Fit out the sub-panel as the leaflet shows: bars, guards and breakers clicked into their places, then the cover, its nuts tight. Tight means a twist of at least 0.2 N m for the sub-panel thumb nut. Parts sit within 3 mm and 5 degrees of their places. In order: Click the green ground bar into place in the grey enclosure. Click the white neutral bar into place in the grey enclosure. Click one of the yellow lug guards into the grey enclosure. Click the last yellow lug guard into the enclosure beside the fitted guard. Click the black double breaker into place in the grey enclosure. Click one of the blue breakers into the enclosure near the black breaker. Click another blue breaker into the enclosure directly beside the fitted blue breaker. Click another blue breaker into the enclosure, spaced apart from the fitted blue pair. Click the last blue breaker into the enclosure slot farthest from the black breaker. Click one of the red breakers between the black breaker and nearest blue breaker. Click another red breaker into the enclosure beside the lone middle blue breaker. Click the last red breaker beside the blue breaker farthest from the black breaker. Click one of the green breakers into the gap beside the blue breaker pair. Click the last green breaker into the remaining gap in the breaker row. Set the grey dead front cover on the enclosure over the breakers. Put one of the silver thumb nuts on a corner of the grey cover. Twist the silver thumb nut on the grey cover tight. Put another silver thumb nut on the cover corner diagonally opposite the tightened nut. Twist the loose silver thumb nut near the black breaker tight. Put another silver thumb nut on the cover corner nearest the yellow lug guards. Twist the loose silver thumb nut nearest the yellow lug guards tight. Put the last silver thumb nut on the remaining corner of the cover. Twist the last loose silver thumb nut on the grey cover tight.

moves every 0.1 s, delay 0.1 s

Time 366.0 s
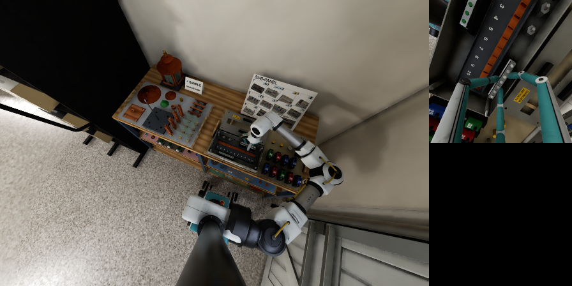C568 R559727336501600504537496593026t500492699i521513700m478512699e625658274

hold
R498500499
hold
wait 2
Rt500486500i500500501m500500501
Rt500490498i500500501m500500501
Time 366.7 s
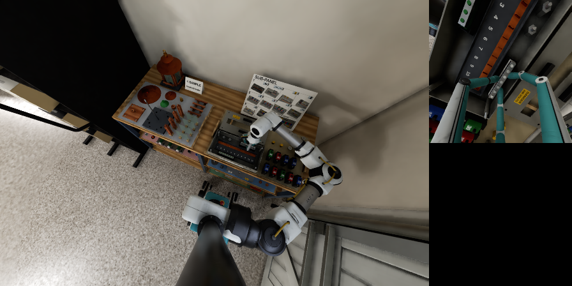C568 R559728336501600504537496593026t500491699i521513700m478512699e625659274

Rt500491497i500501500m500501500
Rt500489500i500500499m500500499
Rt500493502i500499498m501499498
Rt500496502i500497498m501497498
Rt500502501
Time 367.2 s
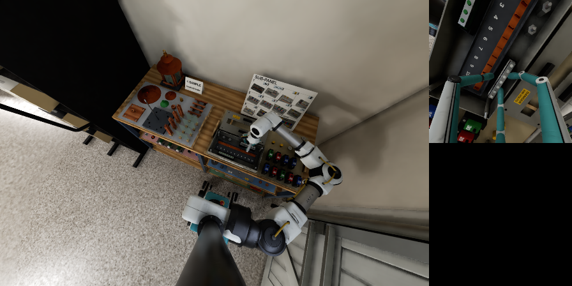C568 R559728336501600504537496593038t500474699i521513699m478513699e625659274

Ri501496500m501496499
Ri501497501m500496500
Ri501497502m500497501
Ri500498503m500498503
hold
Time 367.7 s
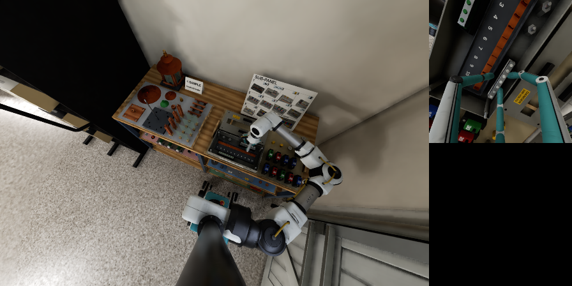C568 R559728336501600504537496593036t500476699i521512700m478511699e625659274

Ri499499501m500499502
hold
R499499499
R499496500500501499500
R499492501501502499500
R498489501
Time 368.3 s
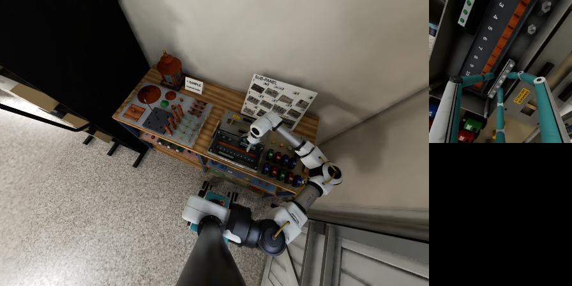C568 R559727336501600504538496592036t500476699i521512702m478512702e624658274

R498488499i500501496m499501496
R496491494i500501497m500501496
R495494490i501501499m500501498e502495497
R495497490i502501501
R496501492m499501501
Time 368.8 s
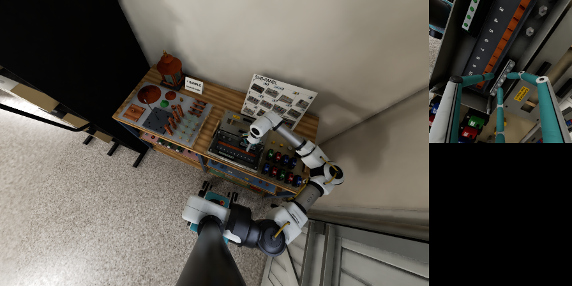C568 R558724334502600505539495592037t500476699i521513699m478512699e625657274

R497505495i501500500
R498509497i501500500
R498510499i501500500
R498512499i502500500m500501501
R499513499i504500501m500502502
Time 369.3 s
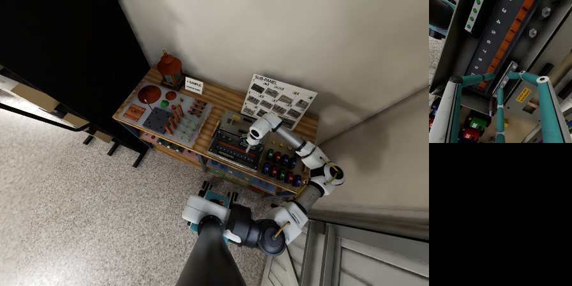C568 R558726334502600506539494592038t500476699i522513698m477513698e626657275

R499514499i505500503m500502504
Ri506500504m500502504
Ri505499504m502501504
R498510499i506500504m501502504
R498506499
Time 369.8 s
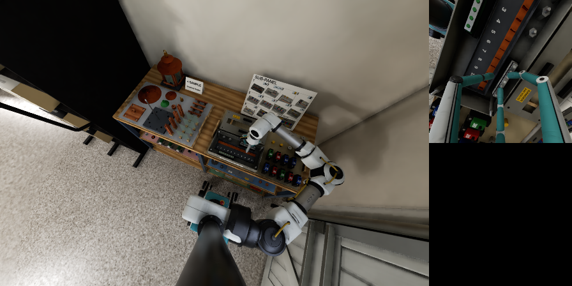C568 R558726335502600506539493592037t500476699i522513700m478513700e626657275

R498502499
R498499500
R498497501
R499496503i500500497m497501497
R501497506i501503496m492503496
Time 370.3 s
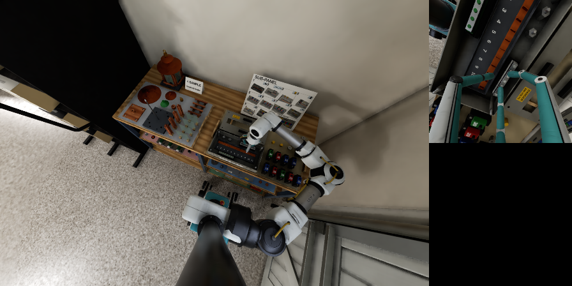C568 R558725334502600505539495592039t500476699i526513702m478514701e625657275

R503498509i498501496m494502496
R502502508i499500500m499500500
R501506505m504499501
R499510501
R499511499m502499501
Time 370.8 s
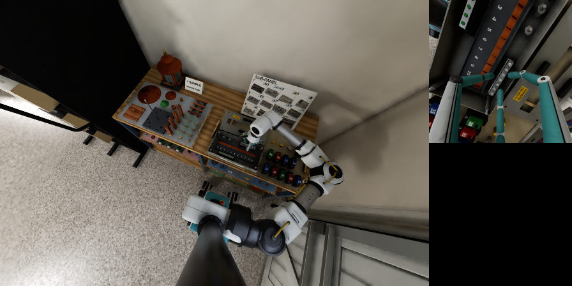C568 R559726336501600505539495592039t500476699i523514699m476514699e625657275

R498508498
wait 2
R499500499
Ri501499501
Rm501499500
hold
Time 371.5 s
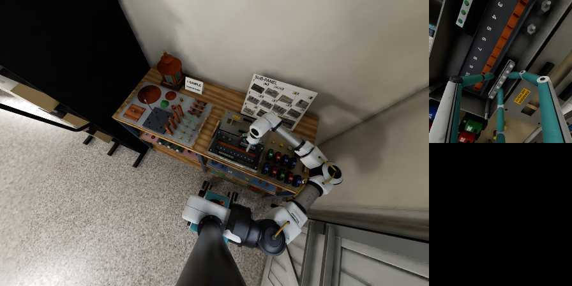C568 R559729336501600505539495592039t500476699i523513700m477513700e625658275

Ri500499500
Ri499499500
R499500499
Ri498498499m500499499
hold
Ri498498498
Ri499499498
Ri499499499m500499501
Ri500499500
Rt500513501i497497502m504497502
Ri495496502m506496501
Rt500514500i494495502m507495500
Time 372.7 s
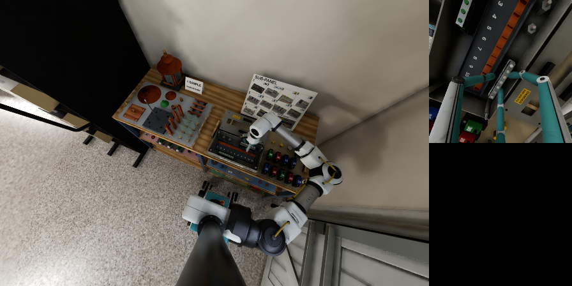C568 R559729336501600505539495592029t500486700i521513700m479513701e625658274

Rt500507499i494495501m506495498
R498499499t500507499i496495499m504495496
Rt500510497i497496496m500496495
hold
Rt500504498i503500498m497500501
Rt500506498i504499499m496499504
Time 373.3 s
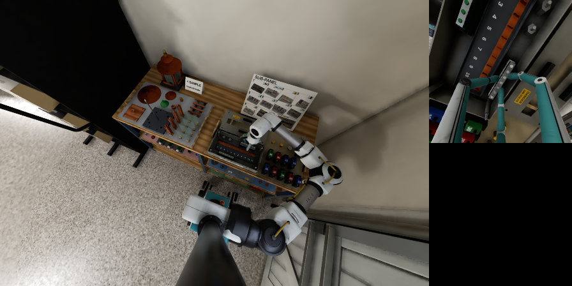C568 R559729336501600505539495592024t500491700i519513699m480513697e625659274

Rt500508497i506497499m496497504
Rt500510497i505495499m496495503
Rt500512496i503494500m498494501
Rt500514496i500493501m500493498
hold
hold
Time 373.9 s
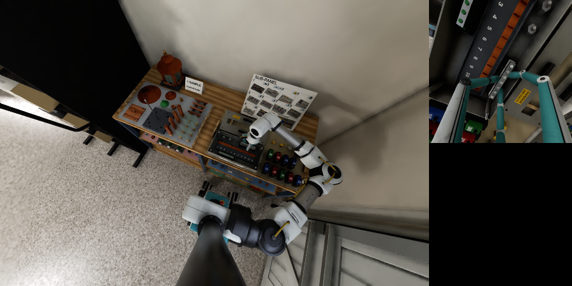C568 R559729336502600505539495592028t500492700i523513700m477513701e625658275

R499497500
R499496500t500503498i496498499m504498497
Rt500504498i495497499m505497496
Rt500506496i493496498m506497495
Rt500510496i493495498m506496497
Rt500512495m504495498
Rt500514495i496494498m501494501
hold
Rt500486500i503502500m495503500
Rt500490498i504503500m492505497
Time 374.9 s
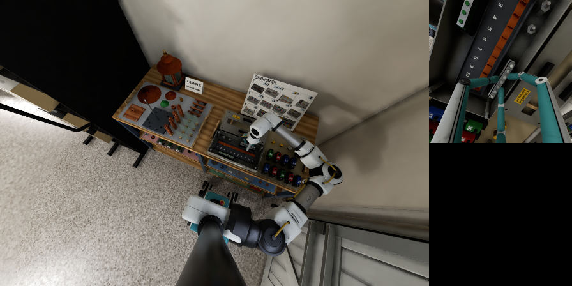C568 R559728336501600505539495592024t500492699i519513699m481513699e625658275

Rt500492496i506503500m491506496
Rt500489499i503501500m497502499
R499499499t500492502i500499500m502498502
Rt500495503i498498500m508493504
Rt500501502m506495504
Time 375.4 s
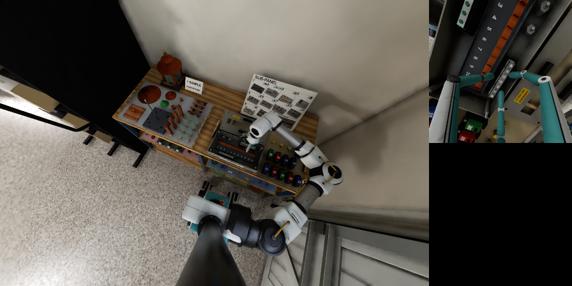C568 R559728336501600505539495592044t500474698i524515699m475516697e625658275

Rm502498502
Rm499500500
Rm497500499
Rm496500498
Rm496500498
Rm497500499
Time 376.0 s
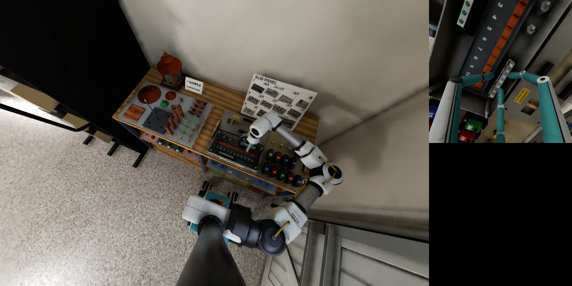C568 R559728336501600505539495592040t500475700i523514699m476514698e625658275

Rm500500501
Rm502500501
R499497500i499498500m500501501
R498489500i498498500m503499501
R499479500m503498501
R502465500i500499500
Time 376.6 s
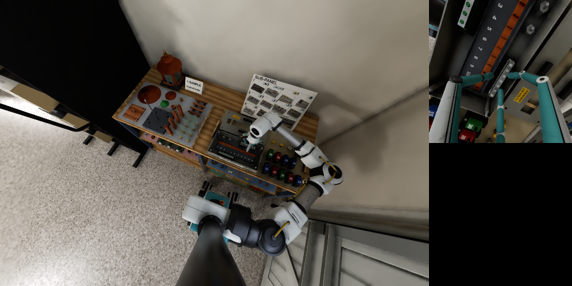C568 R559725336501600505539495592038t500475700i521513699m477514700e625657275

R508456501t500503499i497498499m503498499
R525456504499500500500t500501500i500499500m501499500
R541463507
R555475510498500500500i501501501
R562484511498500500500t500499500
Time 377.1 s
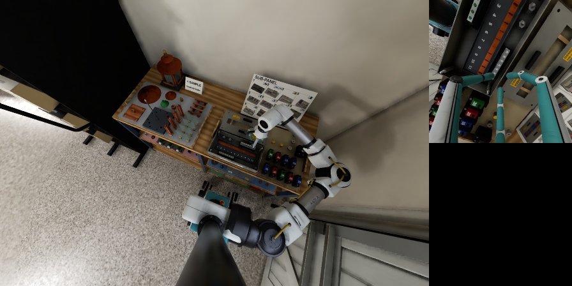C568 R570711338501600504539496592035t500476699i521512699m479512700e628650270

R565492512498499500500
R566497512498499500500
R566502512498500500500
R564508512498500500500
R553521510
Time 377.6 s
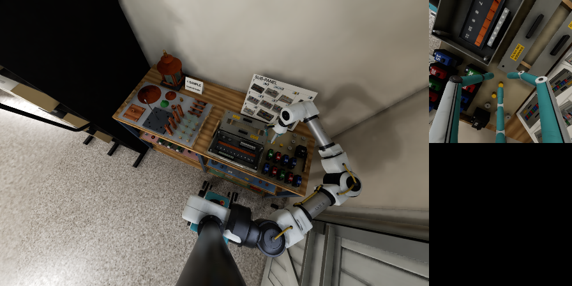C568 R596710343500600501538499592036t500475699i521512700m479512700e633650263

R540533507
R524540504
R511540501500500499500
R503535500
R500528499e500508499
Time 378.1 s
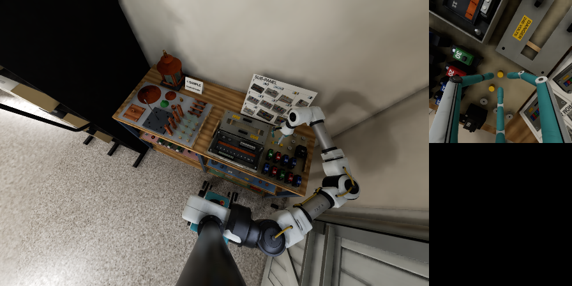C568 R607725345500600500538500592036t500475699i521512700m479512700e633656261

R499517500e500505499
hold
hold
R498500499
hold
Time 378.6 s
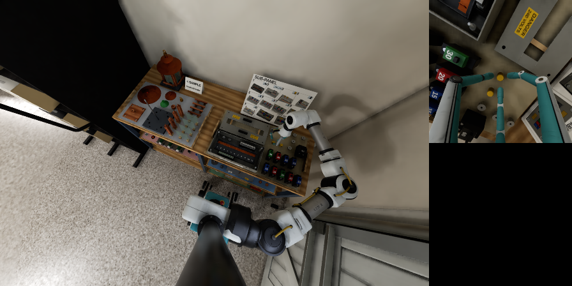C568 R607729345500600500538500592036t500475699i521512700m479512700e633657261

hold
R499503499
R500507499
R500511499
R500512499
R499511499
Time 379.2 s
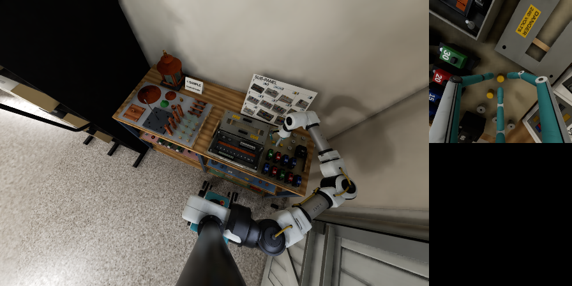C568 R607732345500600500538500592036t500475699i521512700m479512700e633658260

R499509499
R499506499
R499504500
hold
hold
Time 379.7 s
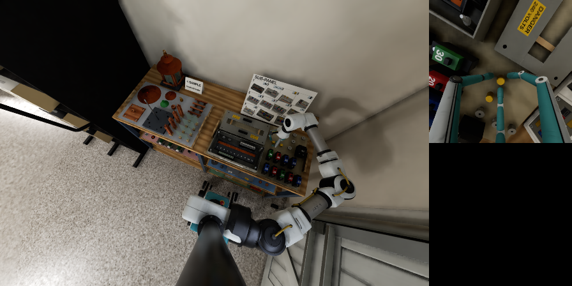C568 R607735345501600500538500592036t500475699i521512700m479512700e633659260

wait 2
Rt500505500i495497500m505497500
Rt500511500i490494500m510494500
Rt500503500i498499500m502499500
Rt500507498i490494497m509495497
Rt500502500i497498500m502499500
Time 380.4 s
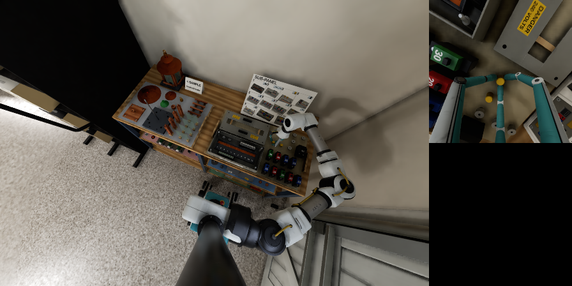C568 R607736345500600500538500592022t500482699i515509700m485509700e633659260

Rt500505499i493496498m506496498
Rt500512496i484491494m516491494
Rt500521491i473484486m528484486
Rt500522491i472484486m529484486
Rm528483486
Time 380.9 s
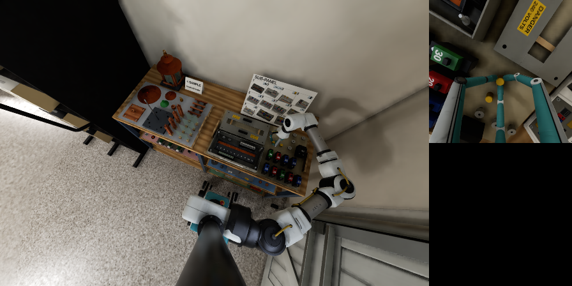C568 R607736345500600500538500592014t500487698i511507699m488507698e633659260

hold
hold
R498491499
R498482499
R499469499
R498459499
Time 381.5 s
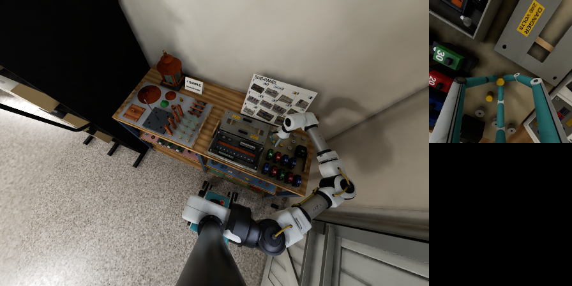C568 R607733345500600500538500592014t500487698i511507699m488507698e633658260

R493448500
R483443501
R465449503
R448461504500500500500
R435475505
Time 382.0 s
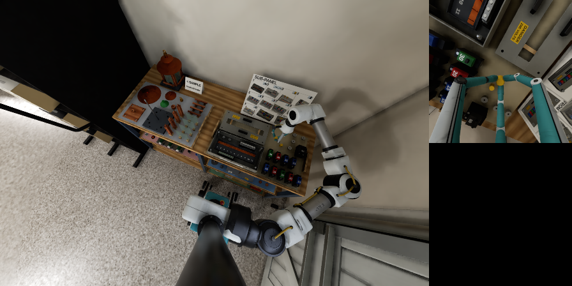C568 R601714346500600500538500592013t500487698i511507699m488507698e631650265

R428485506501500500500
R425492506
R424496506e475497535
R424497506
R424498506501500500500
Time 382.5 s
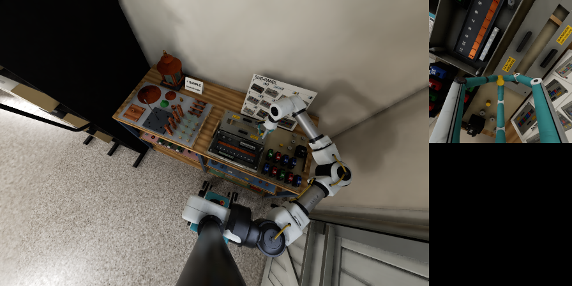C568 R576709348501600501538499592013t500487698i511507699m488507698e625649275

R424498506t500519493i472484486m528482486
R424499505
R424500506501500501500
R424502506
R425505506
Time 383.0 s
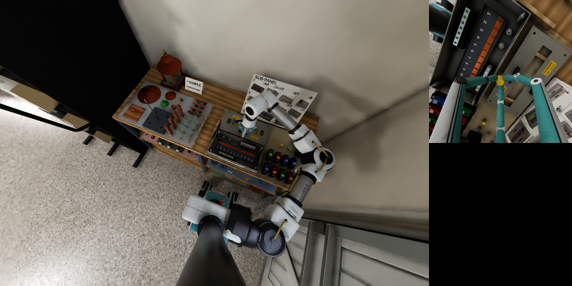C568 R543709351501600502538498592013t500487698i510507698m488507698e607648293

R428509505501500500500
R440516504
R455523503
R473526501
R486525500
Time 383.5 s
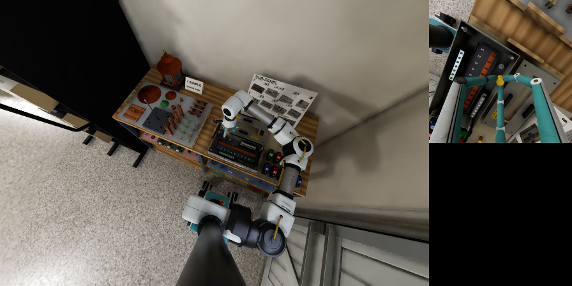C569 R521713353501600502538497592013t500487698i510507698m488507698e594650302

R494518500
hold
hold
hold
R499499499
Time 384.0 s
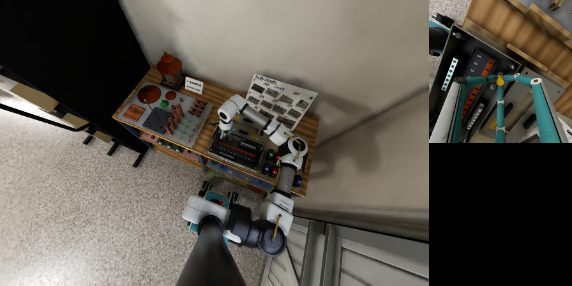C569 R518720353501600503538497592013t500487698i510507698m488507698e592654303

hold
R499500499
R500503500501500499500
R500507500
R500509500
R499510500
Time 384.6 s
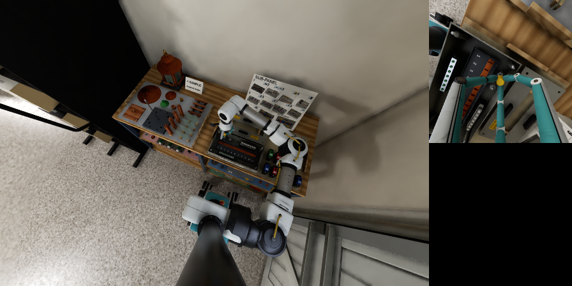C569 R518722353501600503538496592013t500487698i510507698m488507698e592654302

R499509500
R499508500m528481485
R499507499
R499506499
R499505499
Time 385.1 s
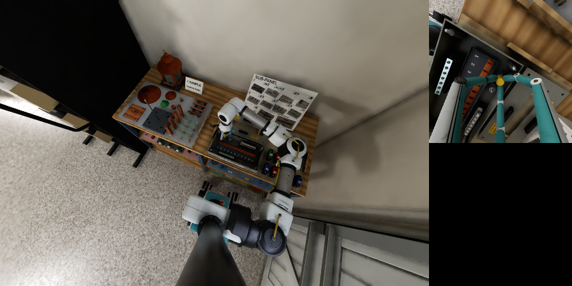C569 R518726353501600503538496592013t500487698i510507698m488507698e592656302

R499505500
hold
hold
R499500499
hold
hold
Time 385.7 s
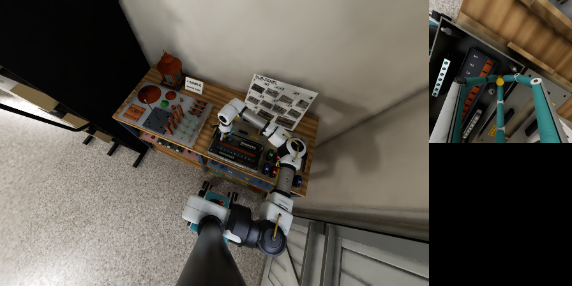C569 R518727353501600504538496592013t500486698i510507698m488507698e592657302

R499503499
R499507499m529482485
R499509499
R499509499500500499500
R499510500
R499510500
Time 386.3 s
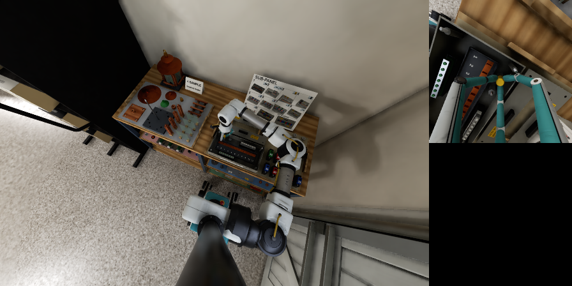C568 R518728354501600504538496592013t500487698i510507698m488507698e592658303

hold
Rt500521492i474484487m528484487
R500505499
R500501499
R500498499
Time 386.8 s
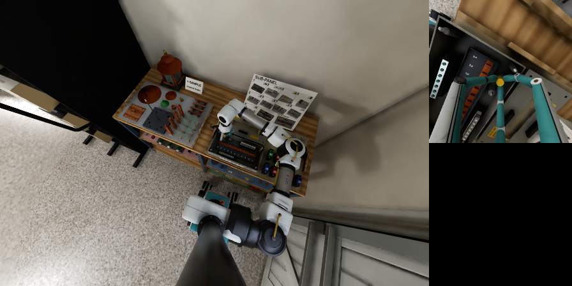C568 R518729354502600504538496592013t500487697i510507698m488507698e591658303

R499495499
R499495499
hold
hold
Rt500515494i479487490m521487490
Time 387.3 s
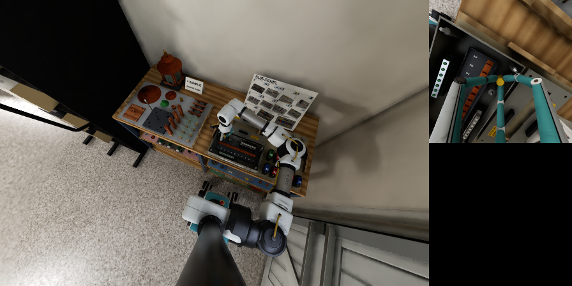C569 R518728353502600503538496592013t500487697i510507698m488507698e591657302

Rt500505498i493496497m507496497
Rt500499500i501500500m499500500
Rt500499500i501501500m499501500
Rt500499500i501501500m499501500
Rt500499500i501501500m498501500
Rt500498500i501501500m498501500
